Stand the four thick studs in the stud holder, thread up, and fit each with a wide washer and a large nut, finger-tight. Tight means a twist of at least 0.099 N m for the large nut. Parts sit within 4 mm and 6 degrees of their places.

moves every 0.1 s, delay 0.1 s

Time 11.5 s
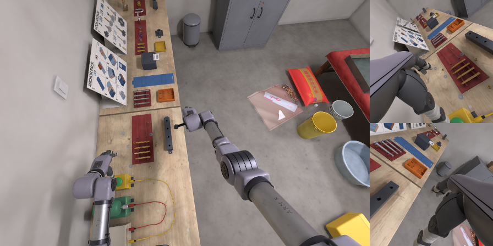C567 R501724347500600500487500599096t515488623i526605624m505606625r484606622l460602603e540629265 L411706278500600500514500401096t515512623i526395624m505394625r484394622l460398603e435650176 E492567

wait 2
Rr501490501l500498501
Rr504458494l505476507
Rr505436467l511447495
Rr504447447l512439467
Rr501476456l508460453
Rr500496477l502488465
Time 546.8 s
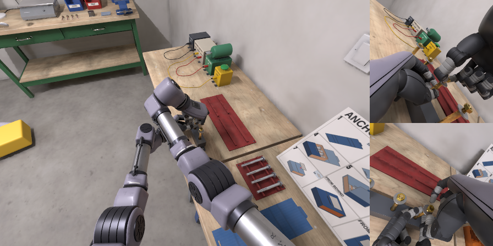C552 R512639362500600500599500515014t515527608i523567609m505543571r489540563l473538557e515601283 L510646363599516502502500400005t515463624i521444625m505444625r488457556l472459551e462614261 E484552

R500500501500482500500m500500503l500500502
R500500501500463501500
R501501499500455500500
R502500500500454500500
R502500501501454500500
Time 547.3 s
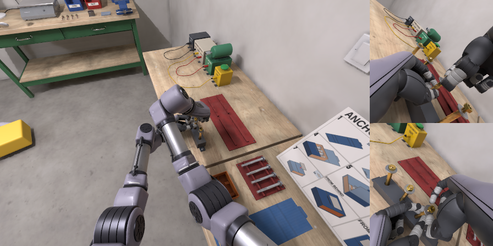C552 R511639362500600499577501564013t515527608i523566610m505543574r489540566l473538559e516615275 L510646363599516502502500400005t515463624i521444625m505443625r488457556l472459551e462614261 E484552

R502500501501453500500
R501501500500452499500
R500500501500452500500
R500499502500454500500
R500500501500453500500
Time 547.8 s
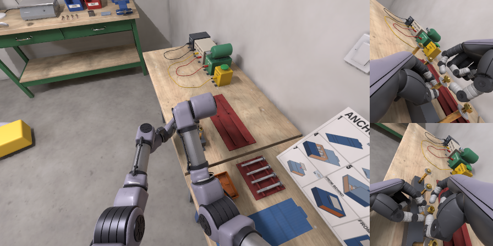C552 R512638363500600500499500600013t515527608i523566610m505543574r489540566l473538559e523628269 L510646364599516502502500400005t515463624i521444625m505443625r488457556l472459551e462614261 E484552

R500501501500452501500
R499500502499452501500
R499500502499453501500
R499500501499452501500 Lt504483494i499507498m500512494
R499500500499452500500
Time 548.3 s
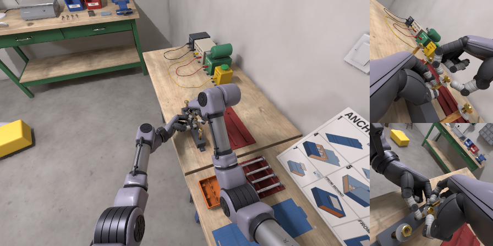C552 R511639364501600501421500561013t515527608i523566610m505543574r489540566l473538559e538626278 L510646364599516502502500400005t515463624i521444625m505444625r488457556l472459551e462614261 E484552

R499499501499453500500
R498499501499455501500
R498499500499458501500
R498499498499470501500
R499499498499487500500
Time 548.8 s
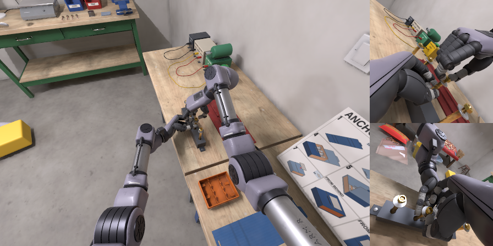C552 R510638365500600500401500483013t515527608i523566610m505543574r489540566l473538559e543606293 L510646364599516502502500400005t516463624i521444625m505444625r488457556l472459551e462614261 E484552

R500501498
R501500499500500500500
R500500500
hold
R501500500500501500500
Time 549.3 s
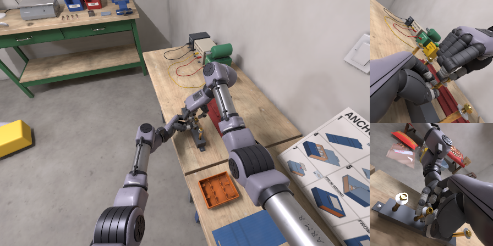C552 R510638364500600500403500477013t515527608i523566610m505543574r489540566l473538559e542601295 L510646364599516502502500400005t516463624i521444625m505444625r488457556l472459551e462614261 E484552

R503500500500503500500
hold
Lt502483494i499508497m500512493
hold
hold
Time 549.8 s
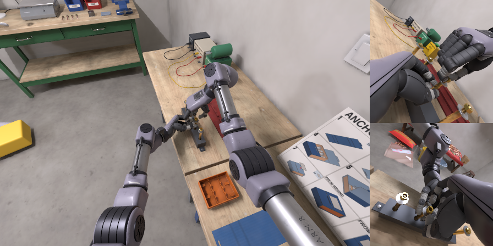C552 R511638364500600500402500480013t515527608i523566610m505543574r489540566l473538559e543602294 L510646364599516502502500400005t515463624i521444625m505444625r488457556l472459551e462614261 E484552

Rt500502501i500498500
Rt500504501i500495500
hold
Rt500503500i500495500
Rt500502500i500495500
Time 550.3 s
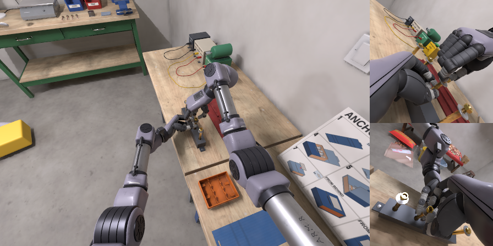C552 R511638364500600500402500480008t516530609i522562610m505543574r489540566l473538559e543603294 L510646364599516502502500400005t515463624i521444625m505444625r488457556l472459551e462614261 E484552

Rt500502500i500495500
Rt500503500i500495500
Rt500503500i500497500
R501500500500506500500t500500499i500499499
R502501500500523500500t501503497i500496497m500500498r500500499l500500499
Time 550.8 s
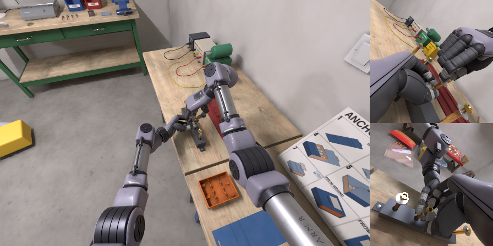C552 R511638364500600500402500481003t515532609i522557610m505543574r489540566l473538559e543603294 L510646364599516502502500400005t515463624i521444625m505444625r488457556l472459551e462614261 E484552

R502502499500539500500t501506496i500493495m500500497r500500497l500500497
R502502498500548500500t501507497i499492496m500500497
R502501499500551500500t501507497i499492496m500500497r500500497
R502500499500552500500t501507498m500500497r500500497l500500498
R502500499500553500500m500500497l500500498
